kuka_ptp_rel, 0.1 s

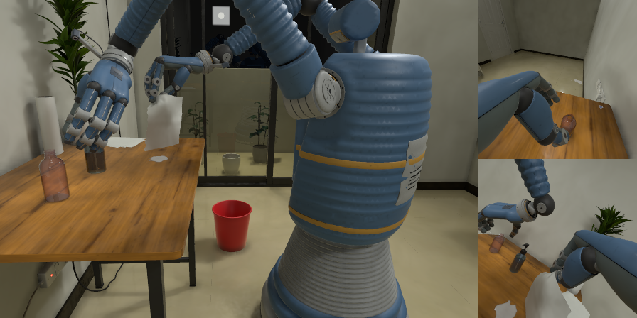R joints 143 -16 47 90 -37 16 18, 584 424 960, 19 51 -84, 43 73 54, 0, tips 26 65 198, 39 83 201, 7 80 198, -22 81 194. L joints 165 30 -17 108 -70 -85 -172, 402 791 919, 14 55 -82, 97 -25 0, 90, tips 27 -17 198, 37 -132 200, 7 -133 200, -22 -134 194. Torso joints 16. Camera -422 1088 1100, 63 -71 -30, -74 -67 2

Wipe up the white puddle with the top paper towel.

R: PTP_REL {A1 0.90, A2 -1.98, A3 0.06, A4 0.73, A5 3.79, A6 1.54, A7 -1.92}
L: PTP_REL {A1 0.03, A2 -0.04, A3 0.03, A4 -0.04, A5 0.04, A6 -0.07, A7 -0.07}
L: GRIP(89.7)
